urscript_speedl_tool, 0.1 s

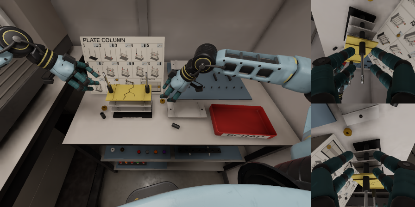R 51 423 372, -44 89 16, -25 4 -97, 34, tips 18 -25 131, 19 26 131, -19 26 131, -19 -26 131. L -249 354 372, 55 81 21, -34 -1 94, 28, tips 18 22 131, 19 -22 131, -19 -22 131, -19 22 131. Base. Camera 574, 0 80 60, 100 0 0

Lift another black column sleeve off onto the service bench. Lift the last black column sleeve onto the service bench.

speedl(in_tool([-0.139, 0.031, -0.034, 0.12, -0.52, 0.26]), a=5) # right
rq_move(189) # right
set_thumb([0.000, 0.000, 0.000]) # right
set_index([0.000, -0.004, -0.010]) # right
set_middle([0.000, 0.003, -0.010]) # right
set_ring([0.000, 0.000, 0.000]) # right
speedl(in_tool([0.007, -0.003, 0.039, -0.03, -0.30, -0.04]), a=5) # left
rq_move(192) # left
set_thumb([0.000, 0.000, 0.000]) # left
set_index([0.000, 0.000, 0.000]) # left
set_middle([0.000, 0.000, 0.000]) # left
set_ring([0.000, 0.000, 0.000]) # left
set_base([0.000, 0.000, 0.00])
